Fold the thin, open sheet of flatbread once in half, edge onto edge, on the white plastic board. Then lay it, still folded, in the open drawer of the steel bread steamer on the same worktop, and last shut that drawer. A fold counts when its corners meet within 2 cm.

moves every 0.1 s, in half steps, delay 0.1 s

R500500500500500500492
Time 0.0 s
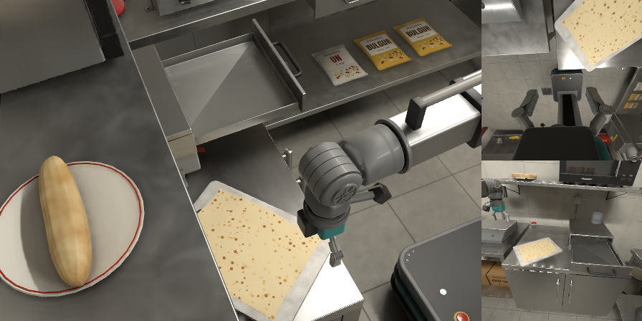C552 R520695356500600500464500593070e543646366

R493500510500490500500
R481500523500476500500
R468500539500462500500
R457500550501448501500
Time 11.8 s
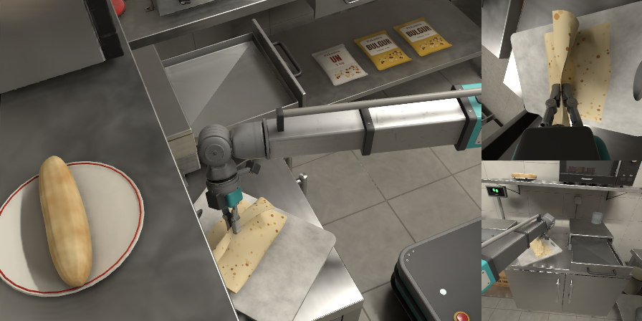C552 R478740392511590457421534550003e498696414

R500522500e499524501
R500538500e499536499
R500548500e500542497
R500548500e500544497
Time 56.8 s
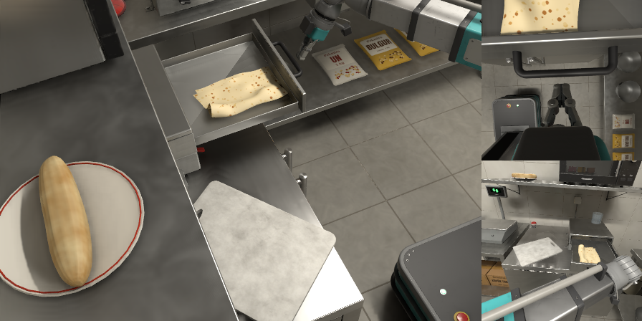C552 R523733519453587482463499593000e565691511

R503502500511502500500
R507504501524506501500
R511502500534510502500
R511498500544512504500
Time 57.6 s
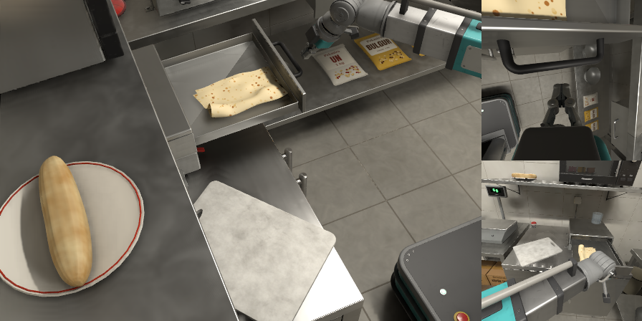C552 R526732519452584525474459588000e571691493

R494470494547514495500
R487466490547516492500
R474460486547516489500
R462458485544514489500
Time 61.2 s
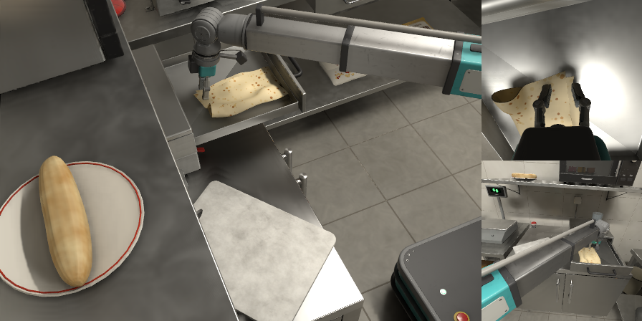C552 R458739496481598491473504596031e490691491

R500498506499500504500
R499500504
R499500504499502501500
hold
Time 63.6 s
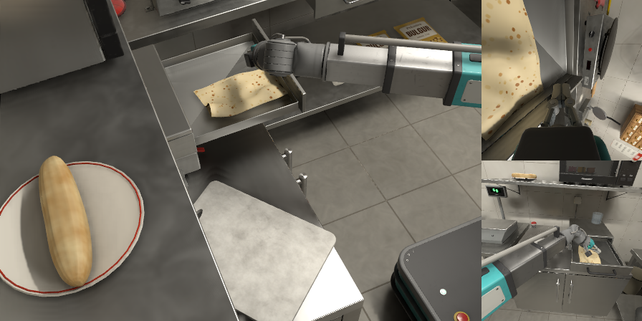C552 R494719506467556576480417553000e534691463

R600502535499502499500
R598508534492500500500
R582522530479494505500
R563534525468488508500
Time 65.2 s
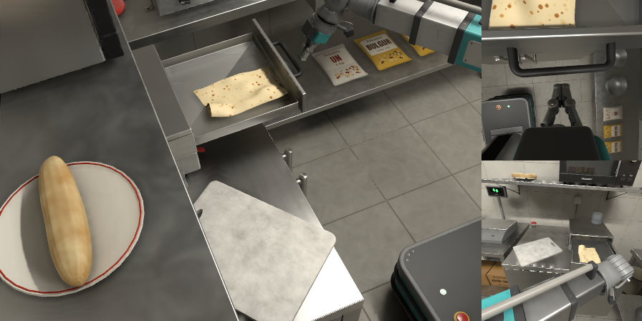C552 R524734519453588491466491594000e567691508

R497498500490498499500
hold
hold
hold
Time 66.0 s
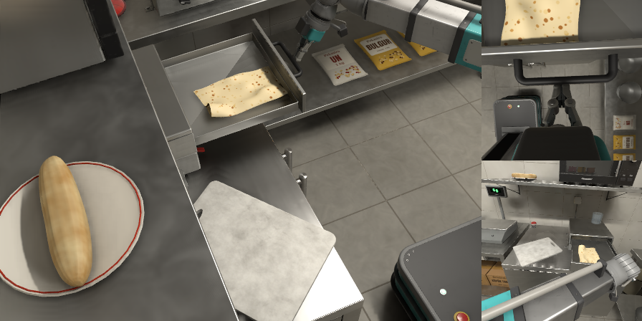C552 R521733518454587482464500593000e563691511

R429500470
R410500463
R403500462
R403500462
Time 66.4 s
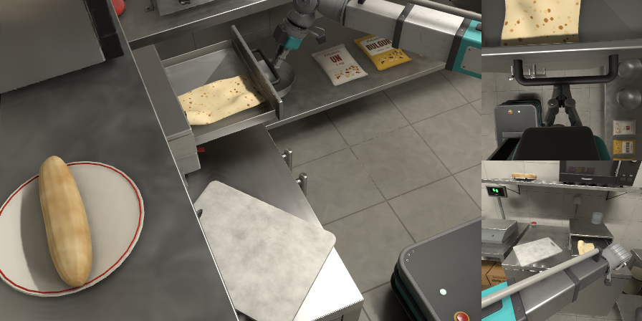C552 R503733511454587482463500593000e549691506

R403500462
R403498462
R406498462
R408498463
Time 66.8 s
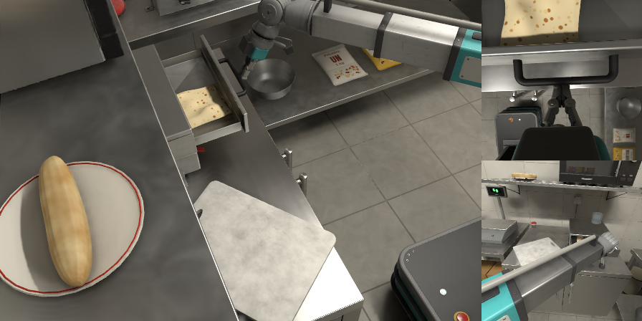C552 R482734503454587482463500593000e529691500

R416500466
R426500470
R443498475
R454498481500500500500
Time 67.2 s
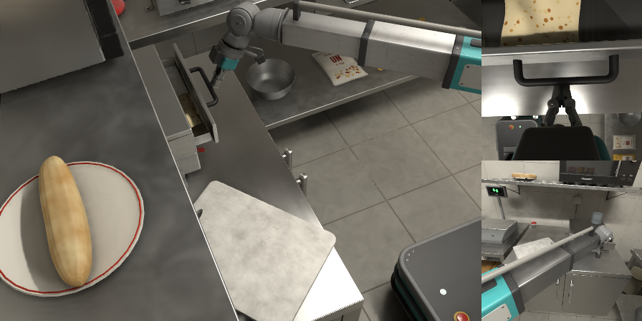C552 R464734496454587482463500593000e511691495

R470498488
R480498492
hold
hold
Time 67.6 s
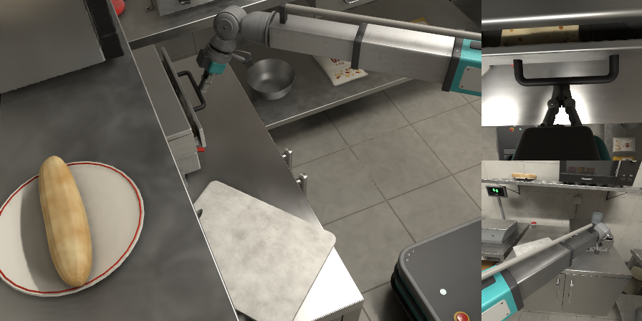C552 R458734493454587482463500593000e504691492

hold
R499498499
R494500497
R493500496
R493500496
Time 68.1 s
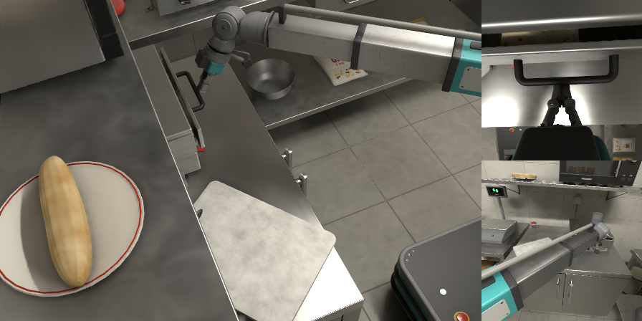C552 R457733493454587482463500593000e503691492

R491500497
R490498496
R491498497
R493498496
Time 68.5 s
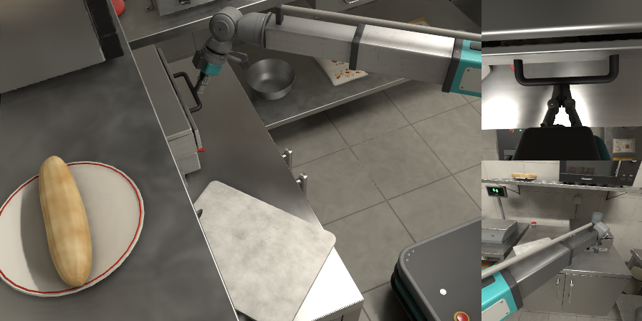C552 R455733492454587482463500593000e501691491

R493498496
R500500500
hold
hold
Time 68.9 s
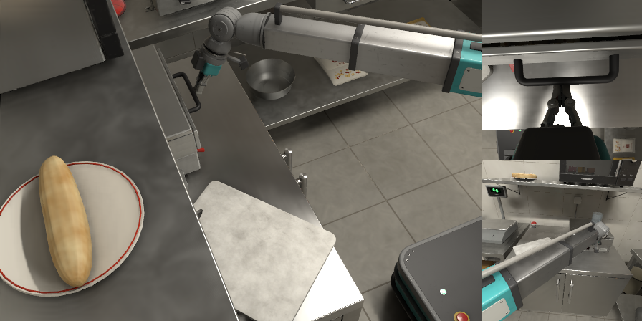C552 R455734492454587482463500593000e501691491

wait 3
R506498503
R514498505500500500514
R528500511500500500500
R543500516500500500540
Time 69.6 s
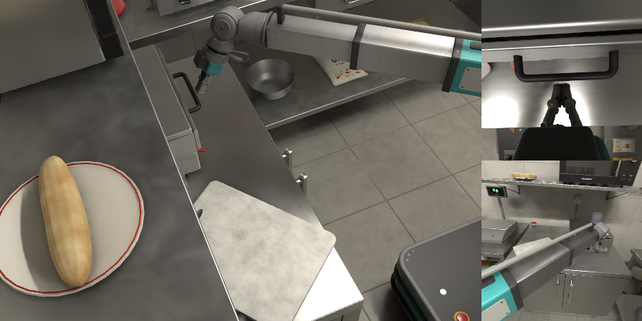C552 R457733493454587482463500593001e502691492

R558500523500500500538
R570498529500500500540
R573498529500500500540
R563500525500500500540
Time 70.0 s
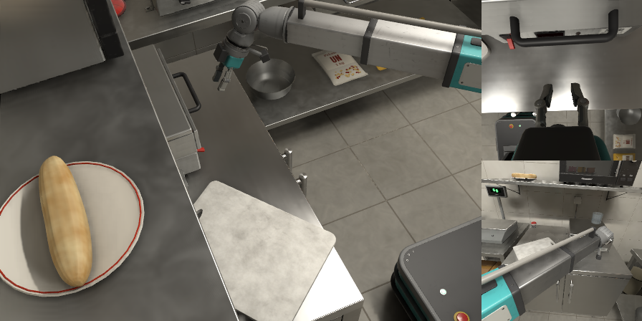C552 R471733498454587482464500593033e514691496

R546500519500500500533
R528500511
hold
hold
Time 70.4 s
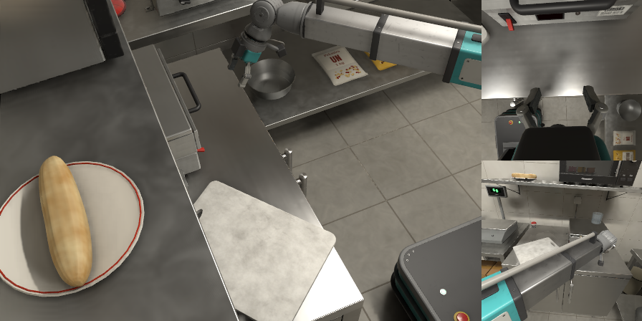C552 R480733502453587482463500593067e525691499

R500500500
hold
hold
hold
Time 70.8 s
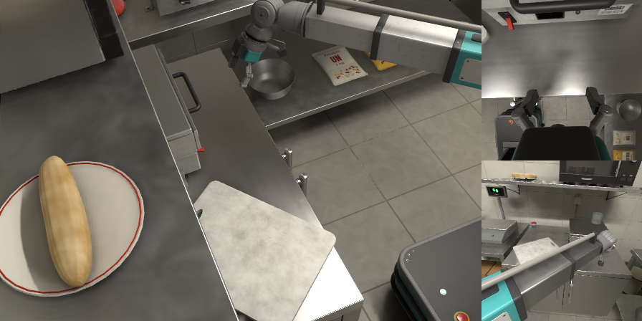C552 R480733502453587482463500593070e525691499

hold
hold
hold
hold
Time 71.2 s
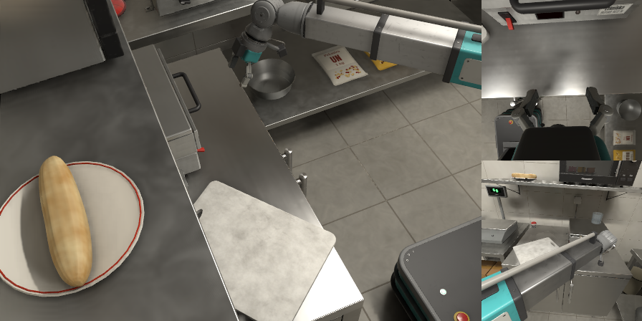C552 R480733502453587482463500593070e525691499

hold
hold
hold
hold
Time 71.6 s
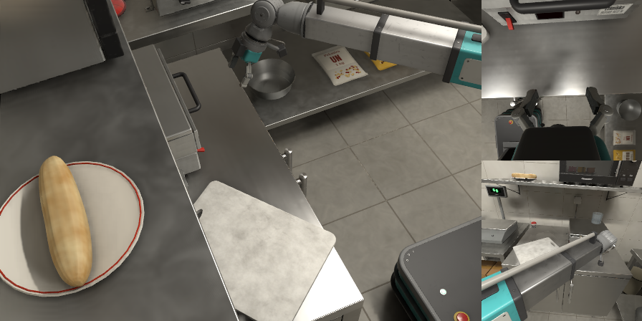C552 R480733502453587482463500593070e525691499

done
